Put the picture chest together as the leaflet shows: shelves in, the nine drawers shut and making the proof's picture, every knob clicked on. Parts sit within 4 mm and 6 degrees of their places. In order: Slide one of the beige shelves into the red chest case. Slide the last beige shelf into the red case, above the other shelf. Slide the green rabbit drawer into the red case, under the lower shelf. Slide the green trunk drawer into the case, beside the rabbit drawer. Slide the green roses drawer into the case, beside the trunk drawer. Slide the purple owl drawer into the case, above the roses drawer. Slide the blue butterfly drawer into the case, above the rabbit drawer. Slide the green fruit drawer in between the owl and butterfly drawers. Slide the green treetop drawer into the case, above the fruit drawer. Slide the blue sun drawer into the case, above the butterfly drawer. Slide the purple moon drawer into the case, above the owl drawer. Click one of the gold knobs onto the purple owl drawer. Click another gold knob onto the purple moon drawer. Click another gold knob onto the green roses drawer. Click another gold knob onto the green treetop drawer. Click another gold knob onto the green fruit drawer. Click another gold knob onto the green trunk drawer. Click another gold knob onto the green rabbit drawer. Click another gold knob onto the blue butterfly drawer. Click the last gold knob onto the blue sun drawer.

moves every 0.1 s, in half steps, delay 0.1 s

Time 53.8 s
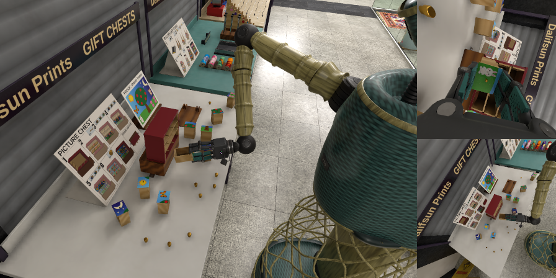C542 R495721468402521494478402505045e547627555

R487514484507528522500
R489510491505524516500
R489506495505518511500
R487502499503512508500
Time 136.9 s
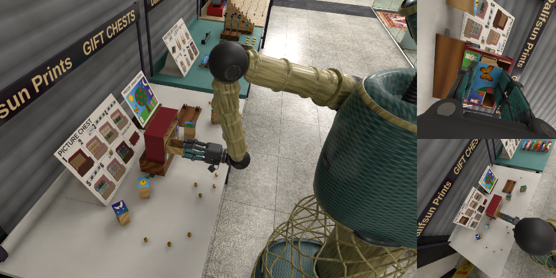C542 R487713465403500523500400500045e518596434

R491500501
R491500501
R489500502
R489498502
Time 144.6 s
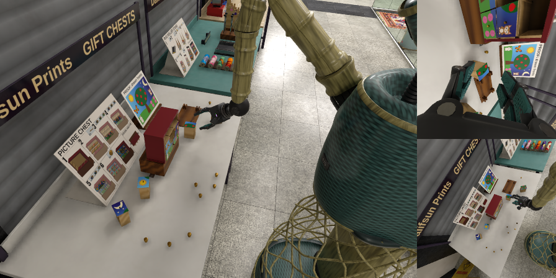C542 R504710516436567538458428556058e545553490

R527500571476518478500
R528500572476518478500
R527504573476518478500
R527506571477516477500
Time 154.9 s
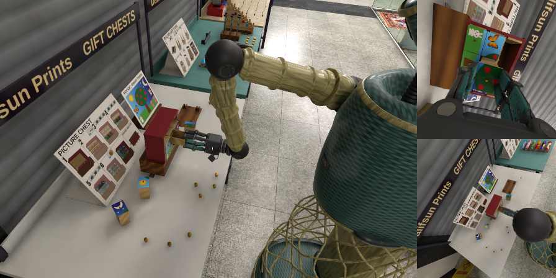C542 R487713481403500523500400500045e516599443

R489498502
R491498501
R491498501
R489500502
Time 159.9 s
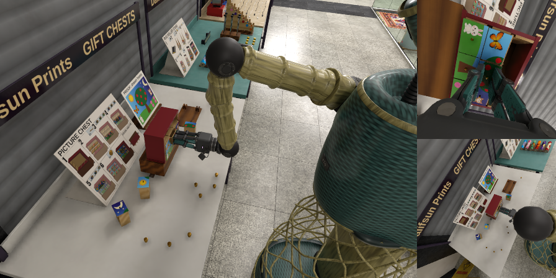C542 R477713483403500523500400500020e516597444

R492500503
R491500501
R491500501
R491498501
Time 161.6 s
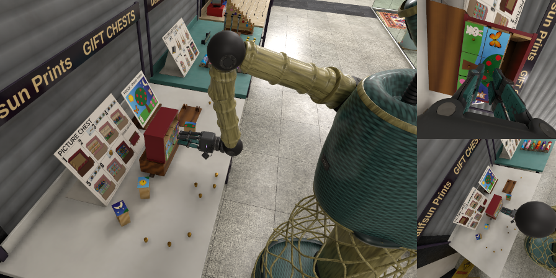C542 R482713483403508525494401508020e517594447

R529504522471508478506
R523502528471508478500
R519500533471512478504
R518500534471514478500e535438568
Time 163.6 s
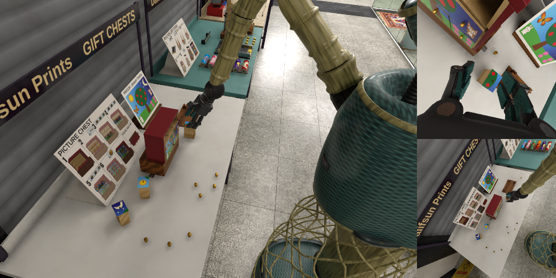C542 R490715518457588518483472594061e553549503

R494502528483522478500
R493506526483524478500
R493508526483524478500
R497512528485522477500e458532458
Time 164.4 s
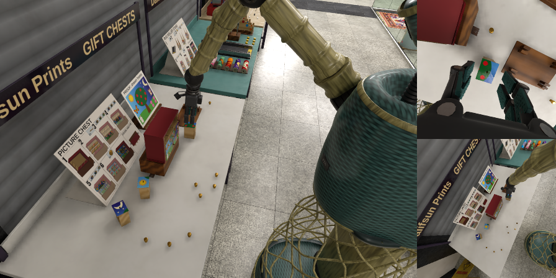C542 R488719531495600502513499599061e539559487

R502518503497506492500
R501512502
hold
hold
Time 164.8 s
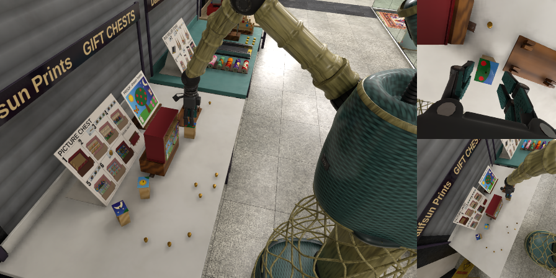C542 R488723532500600500517500599061e534564485

hold
hold
hold
R499510498
R499520498500502500503
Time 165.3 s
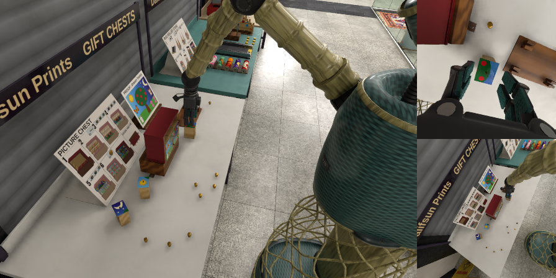C542 R488723532500600500517500599061e534564485

R499526498500502500503
R500526500500500500497
R500522500
R500516500500500500493
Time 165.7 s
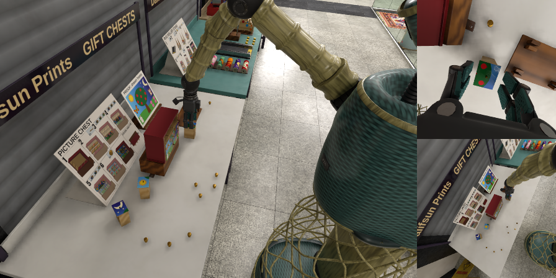C542 R488727531500600500517500598064e532568486

R500510500
R499506498
hold
hold
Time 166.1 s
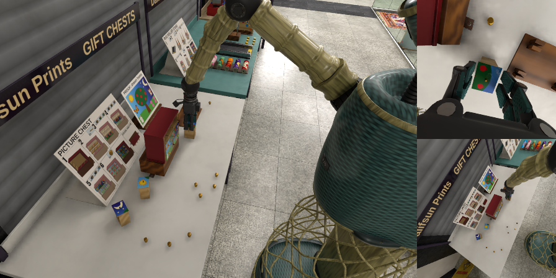C542 R488731532501600500517500599055e531570487

R502498499501500502480
hold
hold
hold
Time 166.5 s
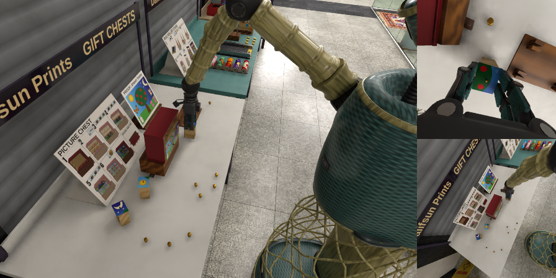C542 R488731532500600500517500599045e531570487

hold
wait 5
R505474497500498500500
R514450496504496502500e527456487
R546446486512492507500
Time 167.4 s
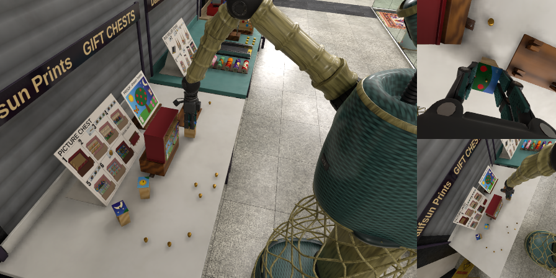C542 R488727531499600501516499599045e532568487

R576456474520486508500
R580462462525482510500
R569466452527478511500
R551472450527478511500
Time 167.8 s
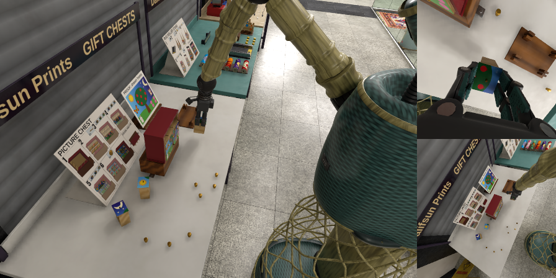C542 R503718525491598516505485599045e542554480

R535476451525478510500
R521480448527478508500
R514484448528478510500
R505486449527476511500e501502411
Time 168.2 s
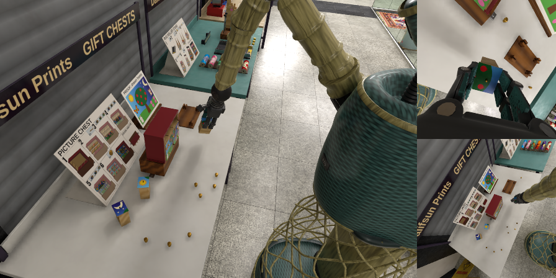C542 R510713514479592533491465593045e547547465

R500486452525476512500
R495486453525476512500
R490488452524476511500
R488488453524476511500e499522422
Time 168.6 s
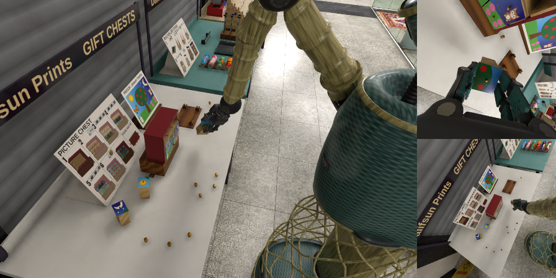C542 R510710505465583543480448583045e547548445

R485488455525474512500e498518449
R482490459525474512500e494514480
R480492463523476513500e488514500
R480490465522476515500e483514514
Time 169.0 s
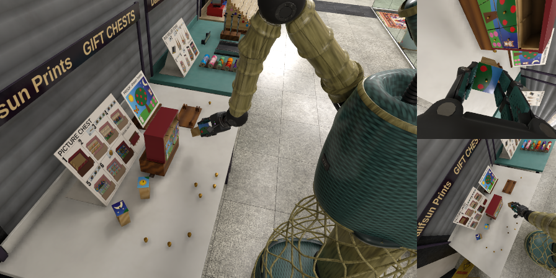C542 R507708495450571550471432567045e547552432

R481490464523474516500e478516524
R482492469523474516500e471522536
R481492472523474516500e466526544
R482492473521474517500e463530549
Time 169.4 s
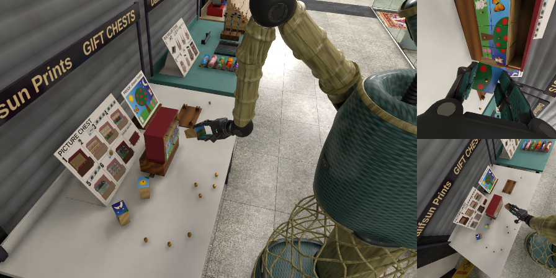C542 R502705486431553549468417545045e542555436

R484494475522476519500e462540530
R483494478520476520500e460548526
R484492479522476522500e460552512
R489494483520476523500e460558500
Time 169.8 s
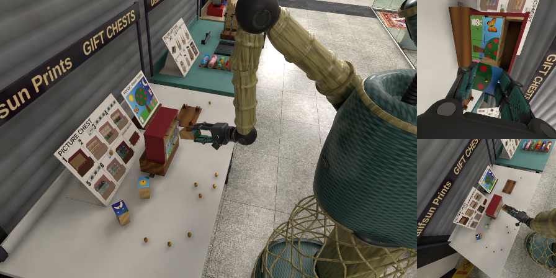C542 R499704481418538544473408528045e535563444

R491494487520476523500e458562516
R492494491519478526500
R493494497518480527500
R496496498514482522500
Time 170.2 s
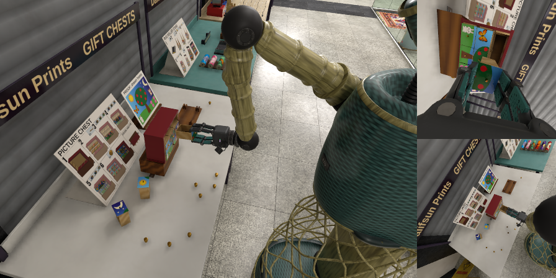C542 R496702478406514532488401508045e526575444

R497498499509486518500
R491498504506492513500
R484500505504496507500
R491500504
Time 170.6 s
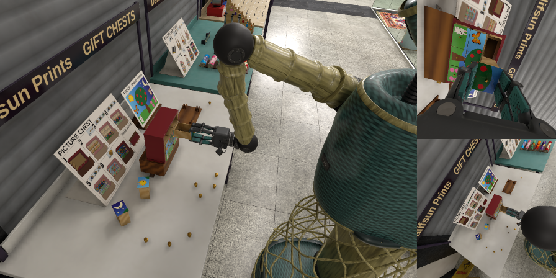C542 R495701478403501524499400501045e521586441

hold
R500498500
hold
hold
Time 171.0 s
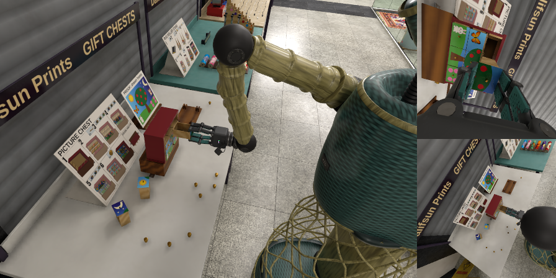C542 R494701479403500523500400500045e521586441

hold
R499500498
R496500501
R492500503
R489498502
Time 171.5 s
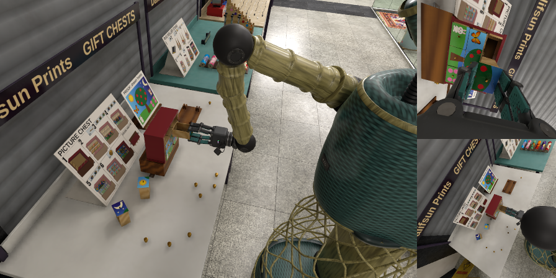C542 R493701479403500523500400500045e521586441

R489498502500502500500
R489500502
R489500502
R489500502
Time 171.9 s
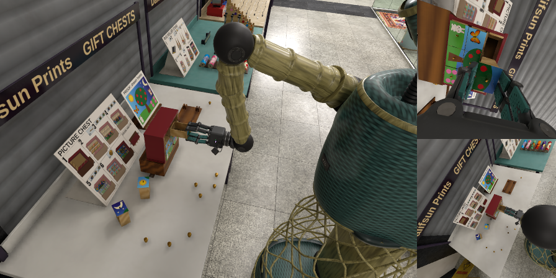C542 R490701480403500524500400500045e521586442

R491500501
R492500503
R492498503
R491500501
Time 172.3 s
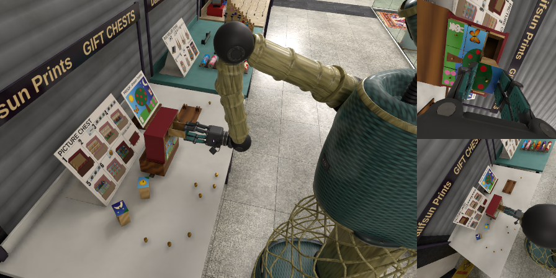C542 R488701480403500524500400500045e521585442

R489500502
R489500502
R489500502
R489498502
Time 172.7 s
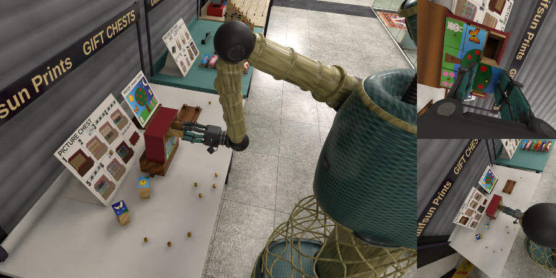C542 R486701481403500524500400500045e522585443

R489498502
R491500501
R491500501
R489500502
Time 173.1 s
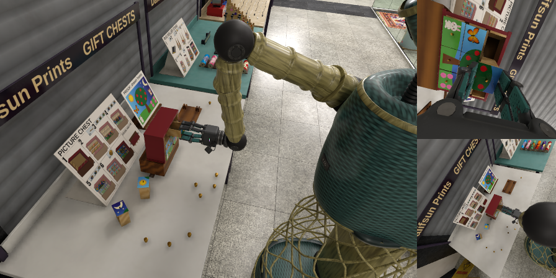C542 R484701481403500524500400500045e522584443

R489500502e499502496
R491498504
R489498502
R489500502
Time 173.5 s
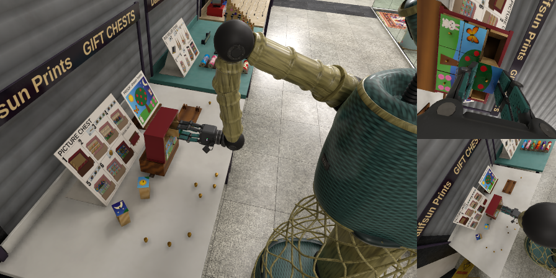C542 R481701482403500524500400500045e522584443

R491500501
R492500503
R489500502
R489500502
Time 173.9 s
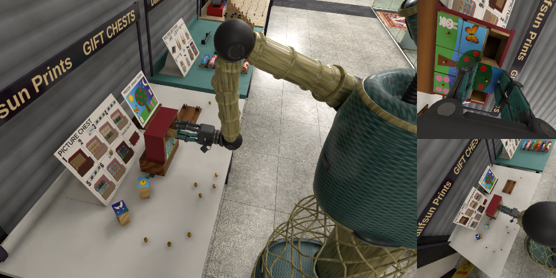C542 R479701482403500524500400500045e522584444

R491500501
R491500501
R489500502
R489500502
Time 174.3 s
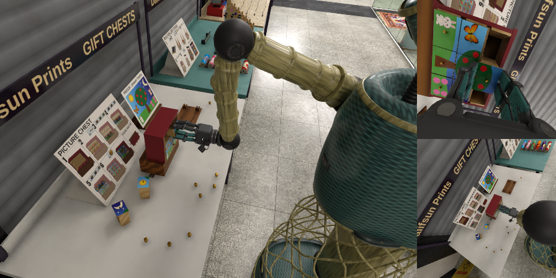C542 R477701483403500524500400500045e522584444

R493500500
R497500499
hold
hold
R500500500500500500514
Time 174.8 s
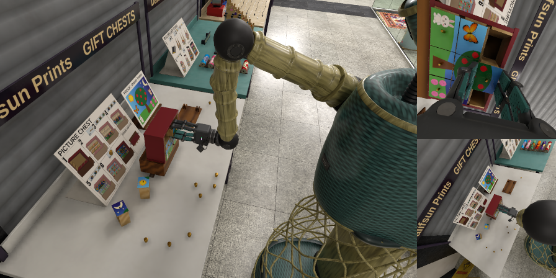C542 R475701483403500524500400500045e522584445

R500500500500500500510
hold
hold
R503498498
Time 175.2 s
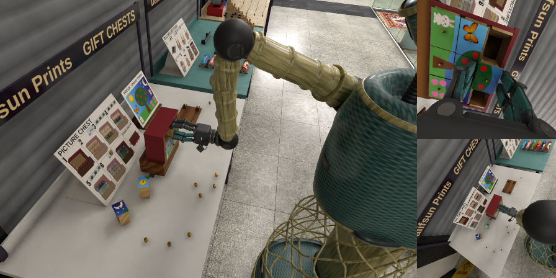C542 R475702483403500524500400500055e522584445

R508498497
R511500498e500504493
R511500498
R509500496
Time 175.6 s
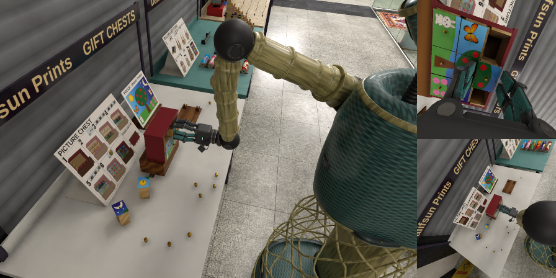C542 R477702483403500524500400500055e522584444

R511500498
R509500499
hold
hold
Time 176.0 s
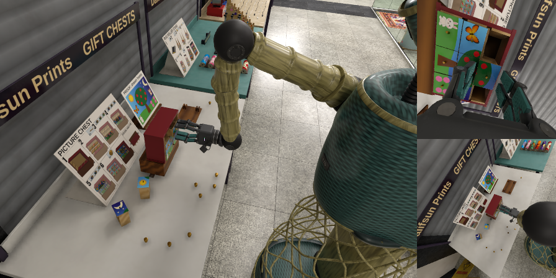C542 R479702483403500524500400500055e522584444

R500500500500500500465
hold
hold
hold
hold
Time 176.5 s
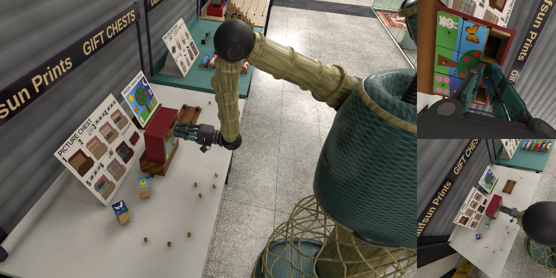C542 R479702483403500524500400500020e522584444

R496498501
R491498501
R491500501
R491500501
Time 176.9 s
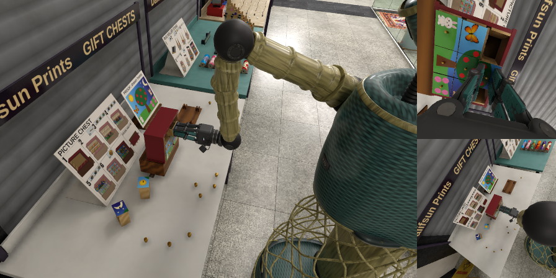C542 R478701483403500524500400500020e522584444

R491500501
R491500501
R492500503
R489500502
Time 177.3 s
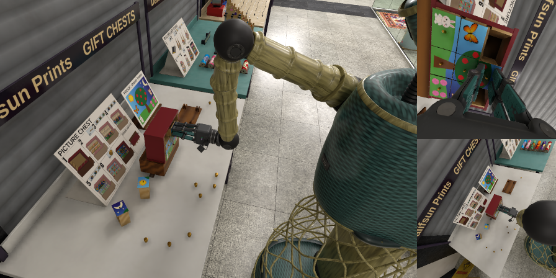C542 R476702483403500524500400500020e522584444

R489498502
R491498501
R500500500
hold
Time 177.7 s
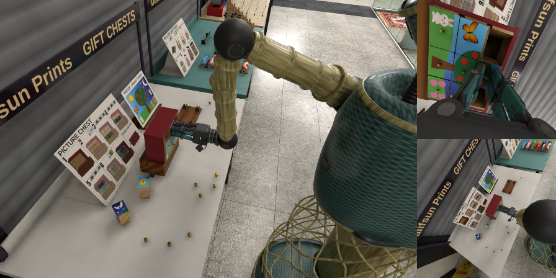C542 R474702484403500524500400500020e522584445

hold
hold
hold
hold
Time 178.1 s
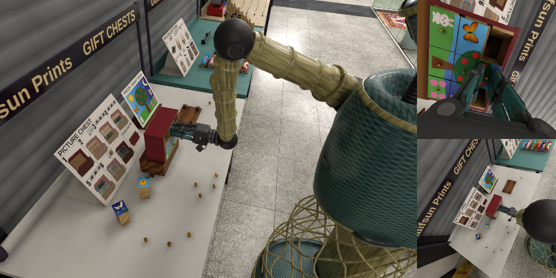C542 R474702484403500524500400500020e521584445

R522498493499500498500
R542498480497498495504
R539502453490496488500e516472485
R519508427483494478509
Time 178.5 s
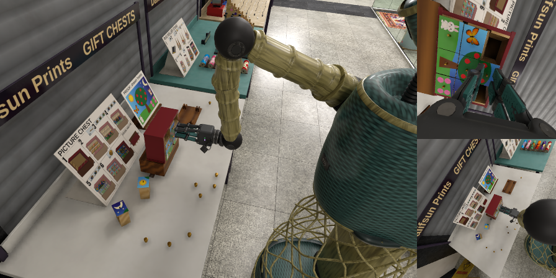C542 R480702480403504523497400502024e522583445

R499512412480492473500e537440483
R487514411481492472505
R482514414482490469500
R479512418482490469505e537442505
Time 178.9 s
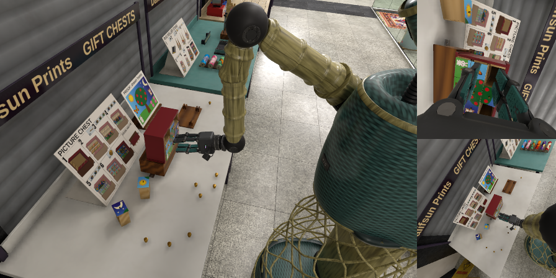C542 R479705462405526516477404515035e529572441

R479512428484488468500
R477512436486488468504
R475514444486488468500e524462530
R473512451486486468505
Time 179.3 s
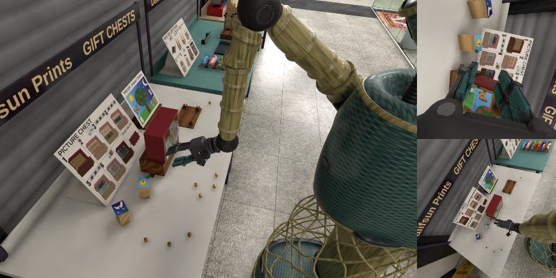C542 R475708446412548505454414523045e536561443

R475512459488486467500
R474510464491484468504
R474512472492484467500
R474512479494484466505
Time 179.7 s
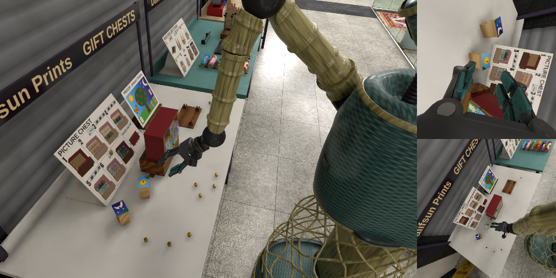C542 R470710438424565493435427524054e539556452

R474512486497484466500
R473512492500484467500
R471512495501484468500
R470512498504484469500
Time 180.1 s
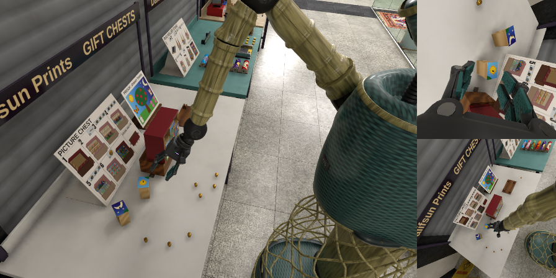C542 R463714434447583483415449515060e538555463

R469512501506484470500
R467512500509486470504
R465512501511486469500
R462512501513486470500e471538478
